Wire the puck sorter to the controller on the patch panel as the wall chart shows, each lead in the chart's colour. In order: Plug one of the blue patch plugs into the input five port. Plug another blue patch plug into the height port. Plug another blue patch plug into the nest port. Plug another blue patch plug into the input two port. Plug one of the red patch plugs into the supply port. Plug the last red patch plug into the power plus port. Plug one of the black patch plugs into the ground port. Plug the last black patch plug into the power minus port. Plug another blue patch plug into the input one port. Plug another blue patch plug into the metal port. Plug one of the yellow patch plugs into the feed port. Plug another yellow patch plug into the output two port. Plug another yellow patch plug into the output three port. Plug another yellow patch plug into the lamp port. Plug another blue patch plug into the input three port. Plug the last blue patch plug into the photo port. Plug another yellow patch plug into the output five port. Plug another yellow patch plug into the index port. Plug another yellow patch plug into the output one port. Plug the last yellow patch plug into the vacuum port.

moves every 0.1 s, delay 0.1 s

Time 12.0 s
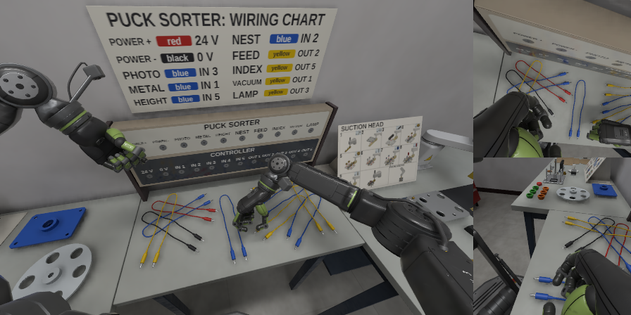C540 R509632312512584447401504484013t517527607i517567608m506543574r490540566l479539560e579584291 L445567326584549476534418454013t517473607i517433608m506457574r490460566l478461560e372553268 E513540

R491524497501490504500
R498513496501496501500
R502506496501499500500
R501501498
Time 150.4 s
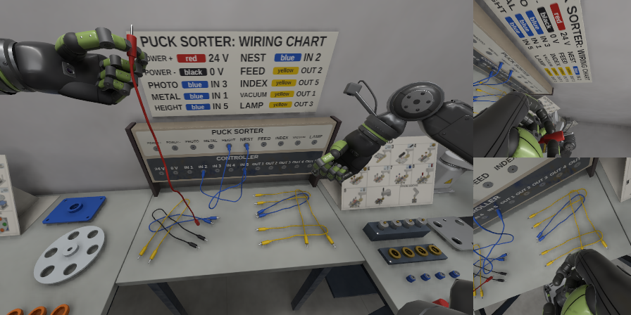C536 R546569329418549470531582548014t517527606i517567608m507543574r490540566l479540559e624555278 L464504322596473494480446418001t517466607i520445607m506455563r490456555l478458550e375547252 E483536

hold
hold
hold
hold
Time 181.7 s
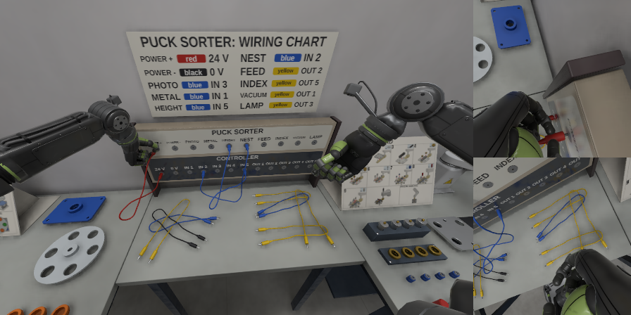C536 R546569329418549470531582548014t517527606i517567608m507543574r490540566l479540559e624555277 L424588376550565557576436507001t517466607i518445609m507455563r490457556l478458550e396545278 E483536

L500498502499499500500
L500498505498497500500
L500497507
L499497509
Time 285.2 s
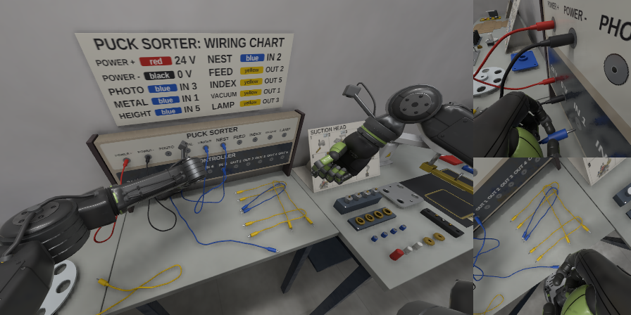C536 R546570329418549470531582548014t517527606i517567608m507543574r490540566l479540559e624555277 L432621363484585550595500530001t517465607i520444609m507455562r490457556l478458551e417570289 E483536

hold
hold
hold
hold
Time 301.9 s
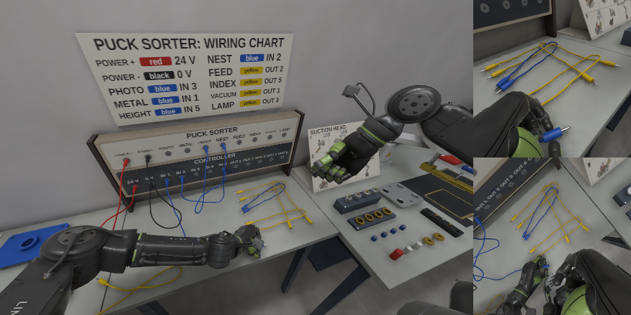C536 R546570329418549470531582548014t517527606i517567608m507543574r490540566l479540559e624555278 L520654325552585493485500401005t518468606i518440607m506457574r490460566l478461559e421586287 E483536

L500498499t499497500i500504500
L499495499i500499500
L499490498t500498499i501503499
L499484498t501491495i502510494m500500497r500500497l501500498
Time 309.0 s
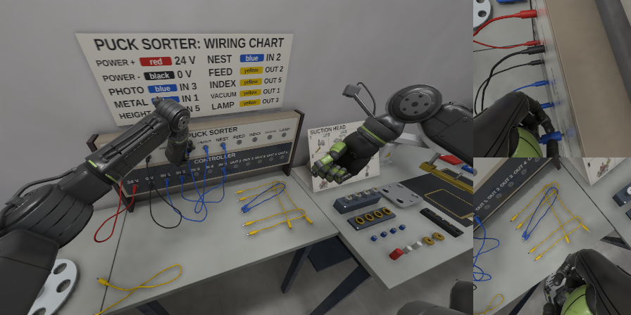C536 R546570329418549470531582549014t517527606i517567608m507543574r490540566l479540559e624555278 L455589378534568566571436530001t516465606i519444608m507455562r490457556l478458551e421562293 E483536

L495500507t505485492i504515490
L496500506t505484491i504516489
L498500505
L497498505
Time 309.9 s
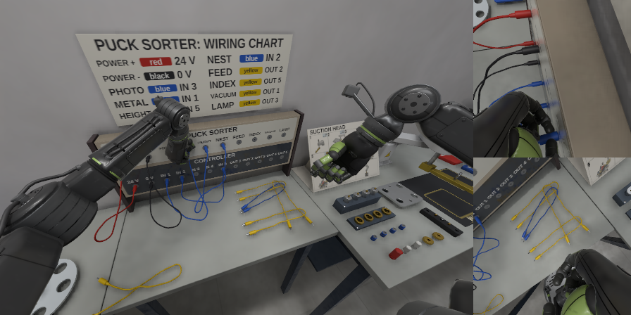C536 R545570330418549470531582549014t517527606i517567608m507543574r490540566l479540559e624555278 L454589380534568566571436530001t516465605i518443608m507455562r490457556l478458551e421562293 E483536

L498498497
hold
L498498497
hold
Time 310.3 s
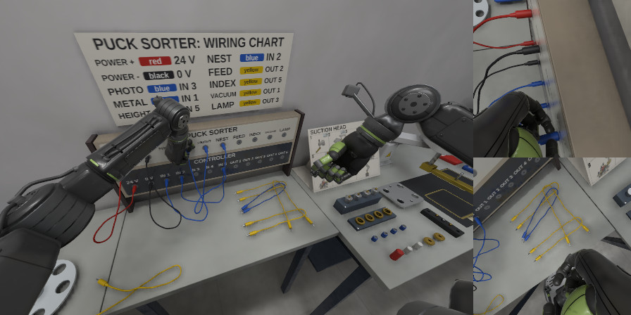C536 R545570329418549470531582548014t517527606i517567608m507543574r490540566l479540559e624555277 L454589379533567566571436529001t516465605i518444608m507455562r490457556l478458551e421562292 E483536

hold
R499504500501497499500
R500513503503492498500
R501526508506485497500 L498498498
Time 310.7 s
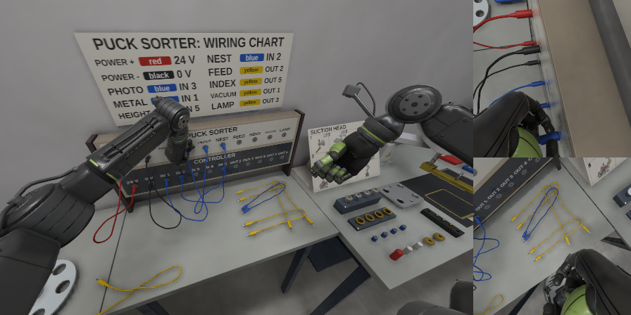C536 R546572329419550468530581550014t517527606i517567608m507543574r490540566l479540559e624555277 L454589379533567566571436529001t516465606i518444608m507455562r490457556l478458551e420562292 E483536

R502539514509478496500 L498498499t503485492i503514491
R503550518512472496500 Lt501493496i501507496
R502557521514468497500 L497498499t500501500i500499500
R502559522516466499500 L497497498t500503500i500497500
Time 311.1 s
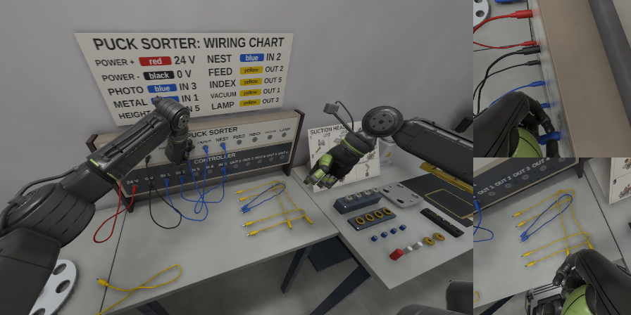C536 R548590336436559450512572569014t517527606i517567608m507543574r490540566l479540559e621555283 L454589379533567566571436530001t516465606i518444608m507455562r490457556l478458551e421562292 E483536

R501558521516466500500 L496495496t500501500i500499500
R501551517516466502500e486502523 L496491490500500501500t501502500i500499500
R500542514516466504500e486502522 L497487482499500502500t500503500i499496500m500500501r500501501l500500501e491493497
R500531511516465506500 L495483472499502502500t500509500i498488500m500501505r500501502l500501501
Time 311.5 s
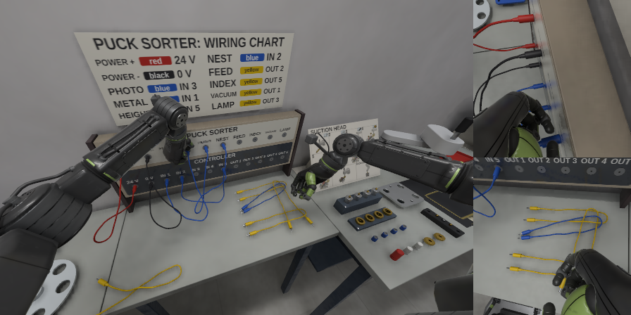C536 R550614344464570439472555579014t517527606i517567608m507543574r490540566l479540559e616555292 L453587376533568566572437530004t516467606i518442608m507455562r490457556l478458551e418561290 E483536

R500523508514465508500 L491480465500505503500t500506501i499494500m500501506r500502506l501502505
R499518507513465510500 L483479462501511500500t500506501i499493500m500500506r500501504l500501504
R499517506512465511500 L473479463501518496500t501501500i500498499m500500506r500503504l501502504
R499517506510464513500 L464481464501523491500m500501505r500501505l501502503
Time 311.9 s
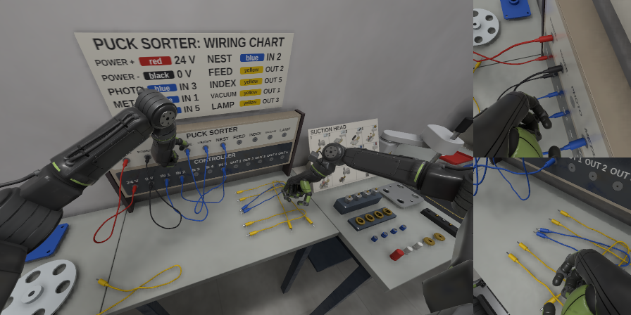C536 R550625348486579441429534561014t517527606i517567608m507543574r490540566l479540559e610560301 L448579362539568562575438521016t516475607i517432608m507455569r490459561l478460555e402561283 E483536

R499517506508464514500 L458483463502526489500t501499500m500501504l501501503e448509458
R498518505506465514500e470518526 L458487458502523489500
R499518504504467514500e465517526 L461491451501518491500i500501500r500500502l500499502
R499518501503473512500 L465494444500514494500t500498499i500502499r500500501
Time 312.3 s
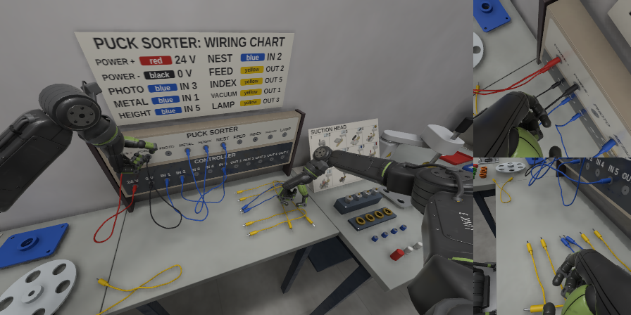C536 R551633351499584445402512519014t517527606i517567608m507543574r490540566l479540559e599567311 L433572345566559547568427495016t517475606i517431607m507456574r490460565l479461558e383565263 E483536

R500518498502480509500 L468497439499511495500t500499500i500501501
R500516495501488505500 L470499437499509496500i500500501
R500512495500495502500 L470499437499509496500i500500501
R500506496 L470499439499509496500
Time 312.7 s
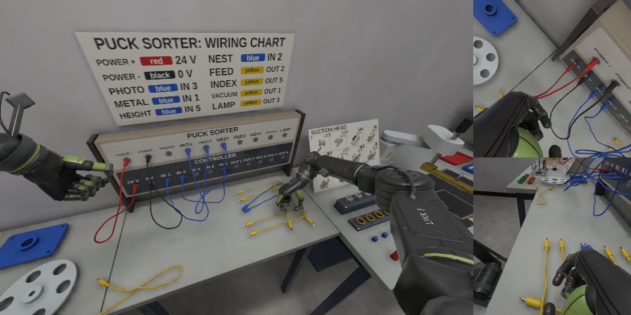C536 R551641351503585447400500494014t517527606i517567608m507543574r490540566l479540559e592573315 L420571319576554536562423486014t517474606i517432608m507456574r490460566l479461559e370568238 E483536

R500502498 L469499440499509496500
L471498444499508496500
L476498448499507497500
L482498459499506498500
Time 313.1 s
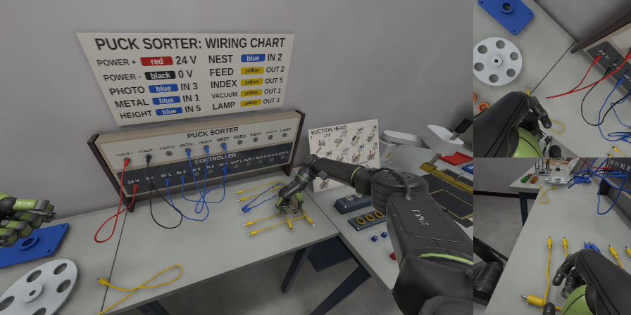C536 R551643351503585447400500493014t517527606i517567608m507543574r490540566l479540559e591573316 L408571295582550526556419480014t517474606i517432608m507456574r490460566l479461559e367561207 E483536

L488499472499504498500
L494499486
L498500495500501500500
hold
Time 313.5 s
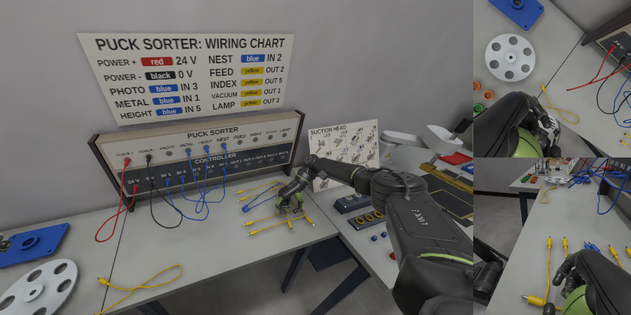C536 R551643351503585447400500494014t517527606i517567608m507543574r490540566l479540559e591573316 L404571285585549522553418478014t517474606i517432608m507456574r490460566l479461559e369555197 E483536

hold
hold
hold
L501499498
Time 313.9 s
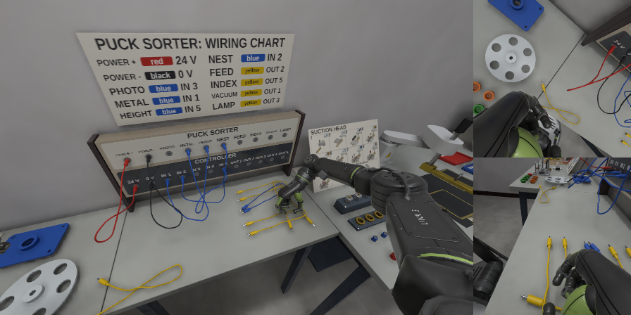C536 R551643351503585447400500494014t517527606i517567608m507543574r490540566l479540559e591573316 L404571285585549522553418478014t517474606i517432608m507456574r490460566l479461559e369555197 E483536

R501499499 L502499498
hold
hold
R501503496500499500500
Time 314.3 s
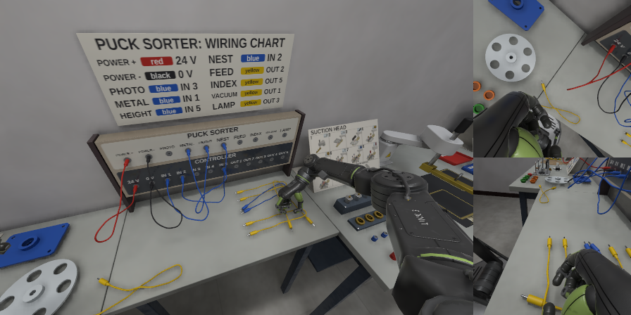C536 R551643351503585447400500494014t517527606i517567608m507543574r490540566l479540559e591573316 L404571285584549522553418478014t517474606i517432608m507456574r490460566l479461559e369555197 E483536

R501508492
R501513488
R502516486
R502517488
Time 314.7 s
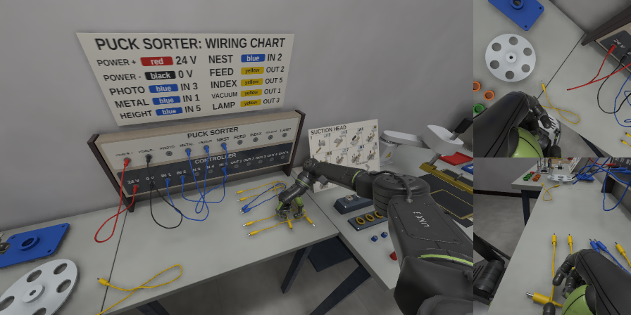C536 R552648347504585447400500493014t517527606i517567608m507543574r490540566l479540559e593575314 L404571285584549522553418478014t517474606i517432608m507456574r490460566l479461559e369555197 E483536

R501515493
R501511496
R501506498
hold
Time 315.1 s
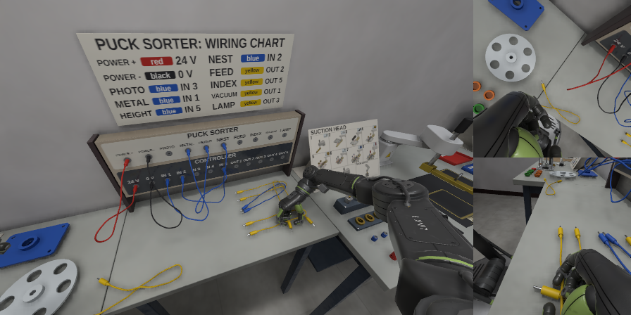C536 R552653345504585447400500493014t517527606i517567608m507543574r490540566l479539559e593578313 L404571285584549522553418478014t517474606i517432608m507456574r490460566l479461559e369555197 E483536

Rl500499501
Rt500505500i500495500
Rl500500501
Ri501495500
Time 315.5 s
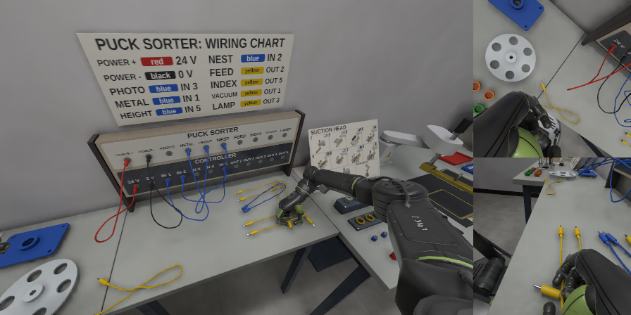C536 R552653345504585447400500493009t517530606i518564608m507543574r490540566l479539560e593578313 L404571285584549522553418478014t517474606i517432608m507456574r490460566l479461559e369555197 E483536

Ri501495500
Ri501495500
R500499499t500502500i500495500
R500497499t500503500i500495500
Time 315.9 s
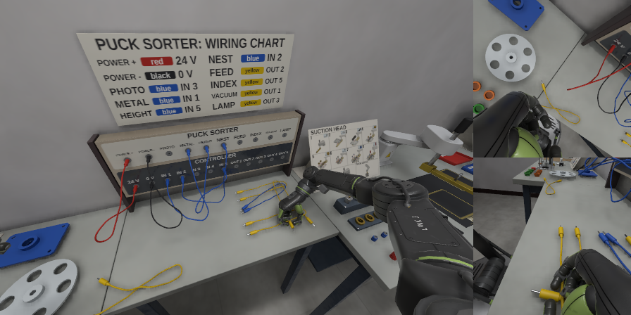C536 R552653345504585447400500493004t517532606i518559608m507543574r490540566l479539560e593578313 L404571285584549522553418478014t517474606i517432608m507456574r490460566l479461559e369555197 E483536

R500494499t500504500i500495500
R500490498i501494499
R501485498t501502499i501497498e505490500
R501483499t501508495i502491494m500500498r500501498l500500498
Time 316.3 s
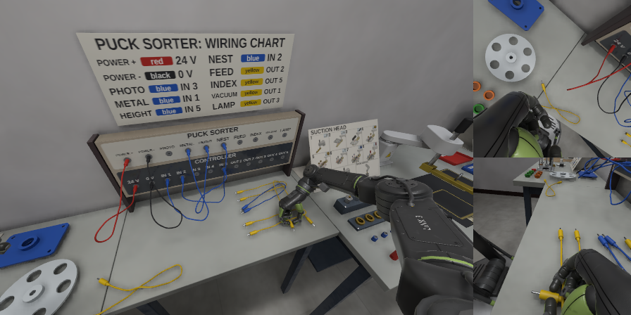C536 R552649344504585447400500493001t517533607i519556609m507543574r490540566l479539560e595575313 L404571285585549522553418478014t517474606i517432608m507456574r490460566l479461559e369555197 E483536

R501488500t502514491i503487490m500500497r500500497
R501495499t502516491i503486490m500500497l501500497
Rt502515492i503485491m500500497r500500497l501501497
R500499499t501510495i502489494m500500497r500500497
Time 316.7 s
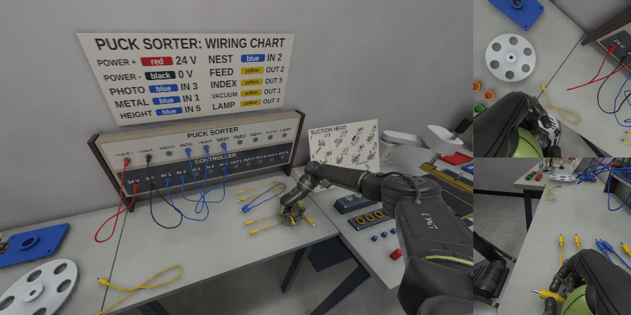C536 R553647345504585447400500493000t518534607i519556609m507543570r490540563l479540557e596574313 L404571285584549522553418478014t517474606i517432608m507456574r490460566l479461559e369555197 E483536

Rt501509496i502491495m500500497l500500498
Ri502491494m500500497r500500497l500500498
R501500499m500500497l500500498
R500504499
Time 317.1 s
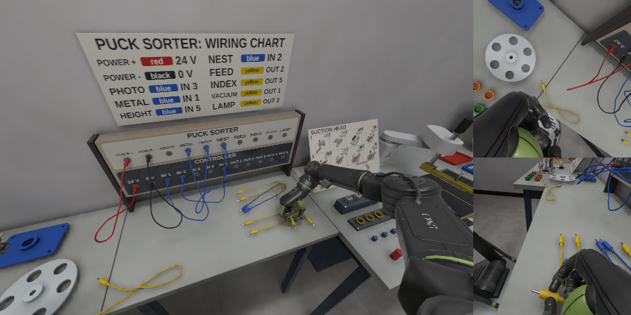C536 R552647345504585447400500493001t518534607i519555609m507543567r490540559l479540554e596574313 L404571285584549522553418478014t517474606i517432608m507456574r490460566l479461559e369555197 E483536

R500510499m500500497r500501498l500501498
R500513499
R500513500t500507497i501493496
R500508500t500502499i500497499m500500501r500500501l500499500
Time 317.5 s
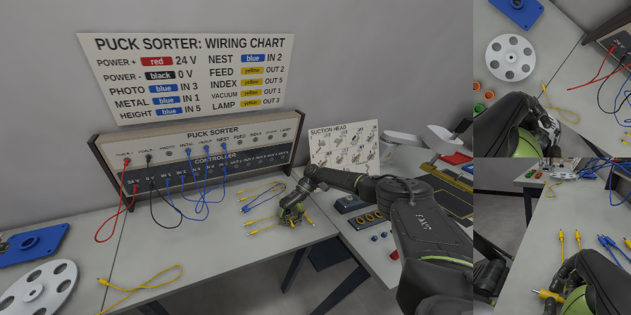C536 R552652345504585447400500493001t518534607i518555609m507543564r490541557l478541552e593577313 L404571285584549522553418478014t517474606i517432608m507456574r490460566l479461559e369555197 E483536

Rt500499500i500501500m500500502r500499501l500499501
Rt500497500i500503500
Rt500494500i500506500
R501500499t498488499i498516499m500500504r500500502l500500502
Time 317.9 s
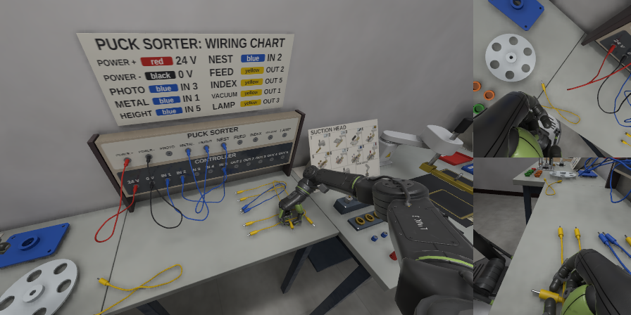C536 R552653345504585447400500493005t518531607i518558609m507543566r490540558l478540553e593577314 L404571285584549522553418478014t517474606i517432608m507456574r490460566l479461559e369555197 E483536

Rt499492500i498512499m500500506
Rt500497500i499507499m499500506r500501505l501499505
R500498499m499500505r500500504
R500494499t500502500r500500504l501499504
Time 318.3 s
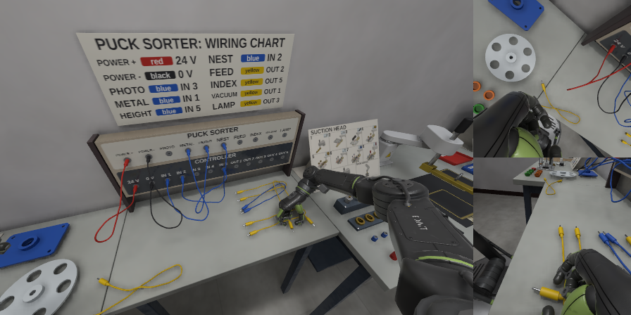C536 R552653345504585447400500493018t517524607i517570608m506543572r490540563l479539557e593577313 L404571285584549522553418478014t517474606i517432608m507456574r490460566l479461559e369555197 E483536

R500488500r500500503
R500482506t500503499i501497499r500500501
R501478511t500502500i500498500r500500501
R501480511t500503499i500496499
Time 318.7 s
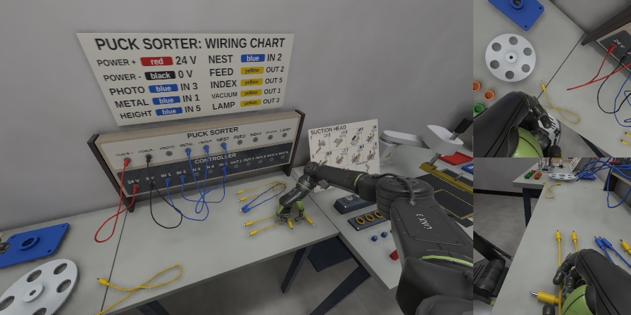C536 R552646347504585447400500493014t517526606i518568607m506543574r491540565l479539559e593575314 L404571285584549522553418478014t517474606i517432608m507456574r490460566l479461559e369555197 E483536

R501485509t500499500i499500500
R500492505t500503499i500496499m500500499r500500499l500501499
Rt500500501i500501500m500501501r500500501l500501500
hold
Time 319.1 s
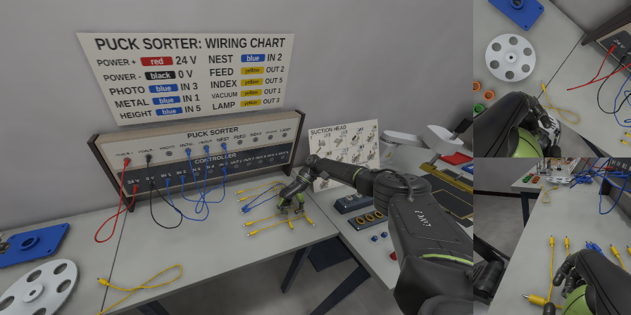C536 R552642350504585447400500493011t517528606i517565607m506543573r491540565l479539559e592574315 L404571285584549522553418478014t517474606i517432608m507456574r490460566l479461559e369555197 E483536

R501499499l500500501
Rt500499500
hold
hold
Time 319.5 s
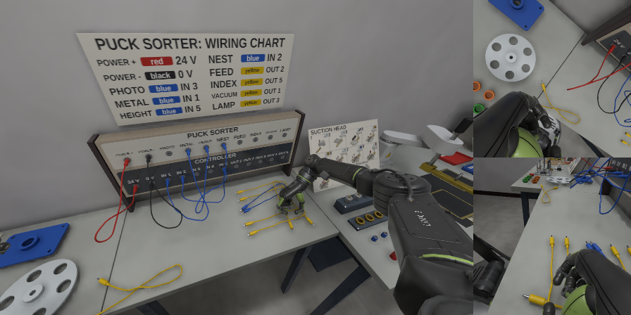C536 R553642350504585447400500493014t517527607i517568607m506544574r491540566l479539560e592574315 L404571285584549522553418478014t517474606i517432608m507456574r490460566l479461559e369555197 E483536

R500503496500499500500
R500508493e500500500
R500514488500499500500
R500517486500498500500
R501517489
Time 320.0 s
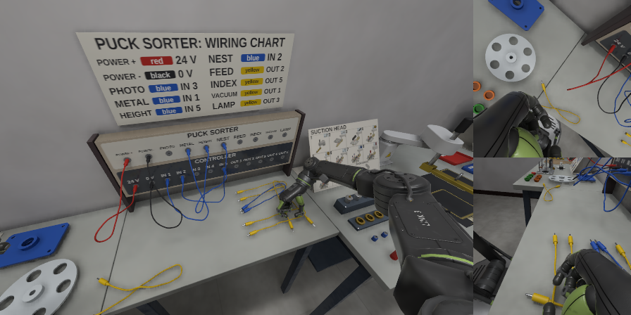C536 R552647347505585447400500491014t517527607i517568607m506544574r491540566l479539560e593575314 L404571285584549522553418478014t517474606i517432608m507456574r490460566l479461559e369555197 E483536

R501514494
R501511497
R500507498
R500503498
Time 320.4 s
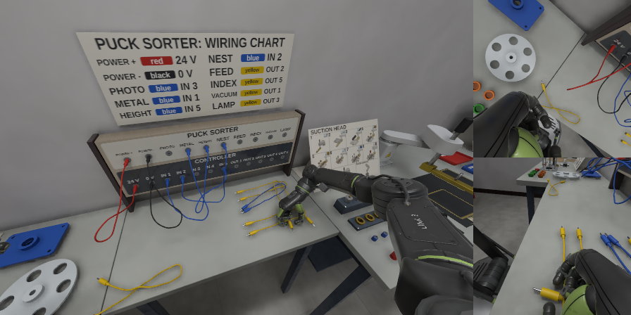C536 R553653345505585447401500490014t517527607i517568607m506544574r491540566l479539560e592577314 L404571285584549522553418478014t517474606i517432608m507456574r490460566l479461559e369555197 E483536

hold
R501501498
Rm501499500
Rt500505500i500495500
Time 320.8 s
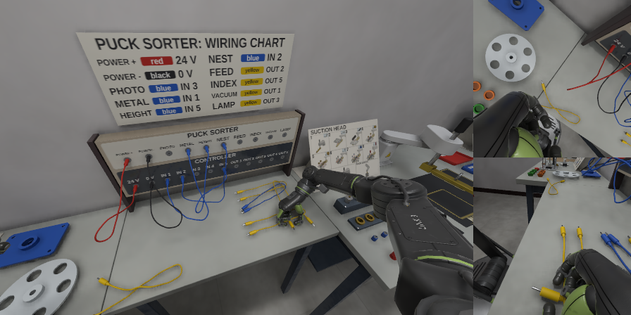C536 R552653345505585448400500490014t517527607i517568607m506544574r491540566l479539559e592577314 L404571285584549522553418478014t517474606i517432608m507456574r490460566l479461559e369555197 E483536

hold
hold
Ri500495500m499501501
hold
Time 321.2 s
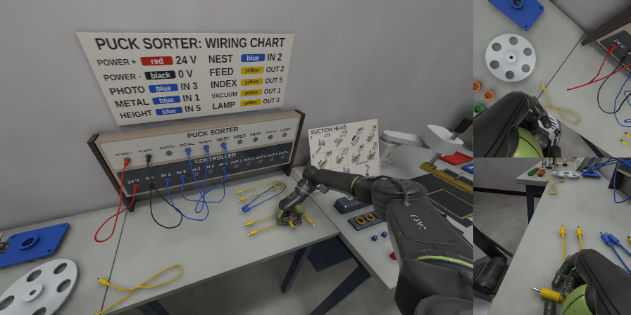C536 R552653345505585448400500490007t517531607i518563608m507543574r491540566l479539559e592577314 L404571285584549522553418478014t517474606i517432608m507456574r490460566l479461559e369555197 E483536

Rt500497500i500495500
Rt500496500i500495500
Ri500495500
Ri500495500
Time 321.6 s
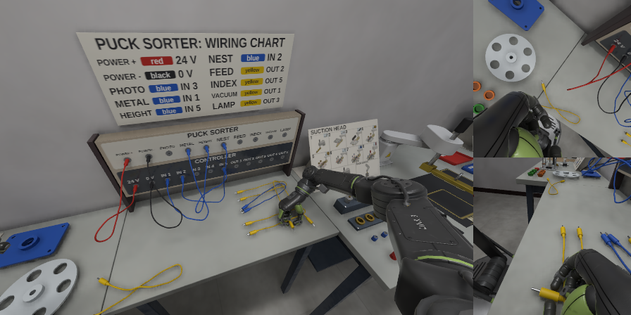C536 R552653345505585448400500490006t517529607i518558608m506543574r491540566l479539559e592577314 L404571285584549522553418478014t517474606i517432608m507456574r490460566l479461559e369555197 E483536

Ri501495500
Ri501495500
Ri501495499
Rt500504499i500497498r499500499
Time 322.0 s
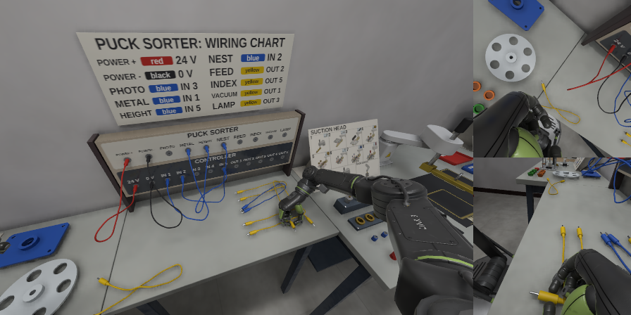C536 R552653345505585448400500490005t517528607i519552609m506544574r491540566l479539559e592577314 L404571285584549522553418478014t517474606i517432608m507456574r490460566l479461559e369555197 E483536

Rt501512496i501491494m500500497r499500497l500500498
Rt502518492i503486489r500500497
R501499498t502519490i503483487m500500497r500500497l501500497
R501497498t502519489i501481486m500500497r500500497
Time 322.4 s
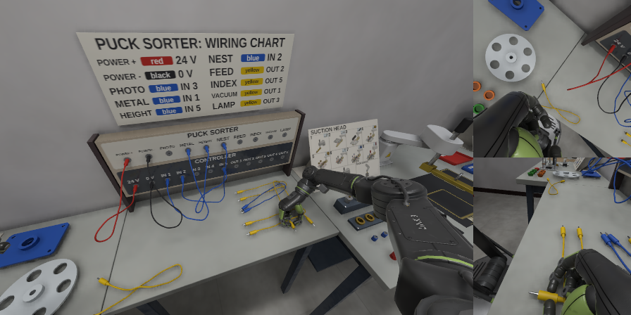C536 R552653345505585448400500490002t518532607i521553609m506544572r490540564l479539558e593577314 L404571285584549522553418478014t517474606i517432608m507456574r490460566l479461559e369555197 E483536

R501493498m500500497r500500497l501501498
R501488499t501514492i503484489m500500497r500500497l500500498
R501483500t501513492m500500497r500500497l500500498
R500484499i503484489m500500497l500500498
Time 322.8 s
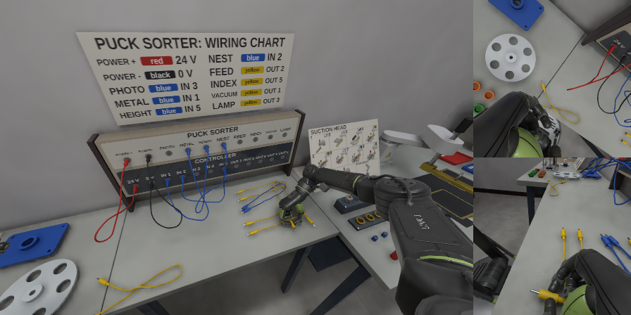C536 R553650344505585447401500490001t517533608i519553609m506544568r490540561l479540555e594575313 L404571285584549522553418478014t517474606i517432608m507456574r490460566l479461559e369555197 E483536

R500491499m500500497r500501497l500501498
hold
Rm500500497l500501498
hold
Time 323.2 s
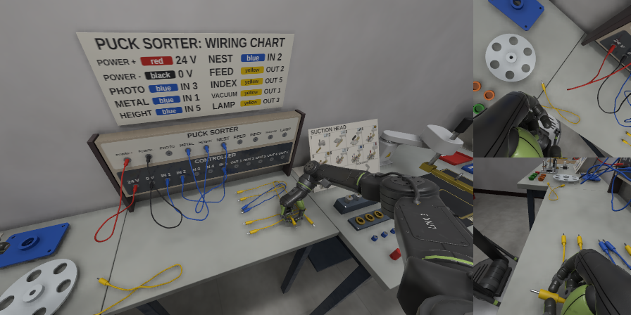C536 R553647344505585447401500490001t517533608i519553609m506544565r490541558l479541553e595574313 L404571285584549522553418478014t517474606i517432608m507456574r490460566l479461559e369555197 E483536

Rt502514491i504483488m500501498r500501499
Rl500501499
R500495499t502515491
R500488499500501500500r499501499
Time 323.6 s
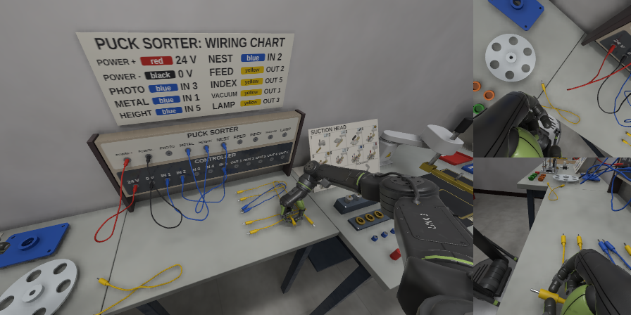C536 R553646344505585447401500490001t518533607i519553609m506545562r490541557l478542551e595574313 L404571285584549522553418478014t517474606i517432608m507456574r490460566l479461559e369555197 E483536

R500477502497504498500e503487500
R501465505493510495500
R500455509489516494500
R500450512484520493500
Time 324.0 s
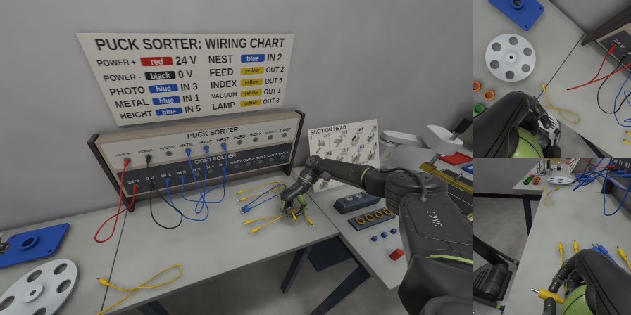C536 R552633346502579439400506504001t518533607i519553609m506545562r490542556l478542551e598568312 L404571285584549522553418478014t517474606i517432608m507456574r490460566l479461559e369555196 E483536

R499447514480523493500
R497447514479523494500e496484505
R497447513479523496500e498485504
R498447512479523498500e502488499
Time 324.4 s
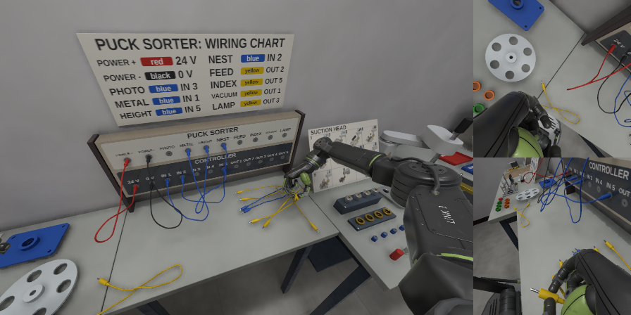C536 R551613351487561422406518529001t518533607i519553609m506545562r490542556l478542551e597562314 L404571285584549522553418478014t517474606i517432608m507456574r490460566l479461559e369555196 E483536

R499446509481522499500e508492494
R500446506483522500500e514494490
R501445503485522500500e520492484
R502445500486523500500e523488479
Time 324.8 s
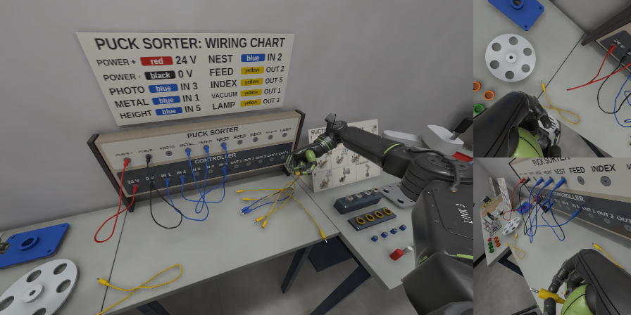C536 R549589355461539417420530552001t518533607i519553609m506545562r490542556l478542551e603558309 L404571285584549522553418478014t517474606i517432608m507456574r490460566l479461559e369555196 E483536

R501445499487522500500
R501444499487522502500
R500444499488522503500
R500444498489522504500
